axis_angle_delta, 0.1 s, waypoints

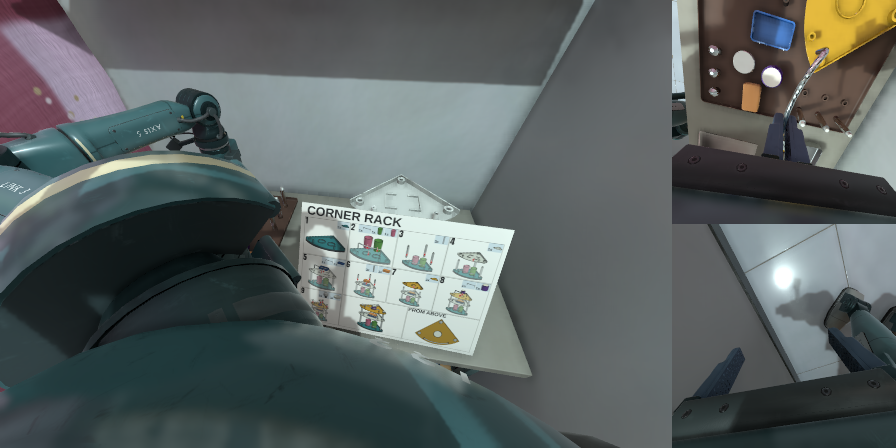R 32 -377 443, 1 -3 -100, -53 85 -3, 110. L 164 614 1010, 0 1 -100, 71 70 0, 4. Base. Head 52 46. Camera 79 63 1383, 43 55 -72, 78 -62 0

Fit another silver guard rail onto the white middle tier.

right position: 0.0 0.0 0.0; rotation: -0.29 -0.16 0.94 0.4
left position: 3.8 -1.7 1.0; rotation: -0.32 0.24 0.92 1.5; gripper: 0.0
base: -0.1 0.0 0.0
head: -0.4 0.0
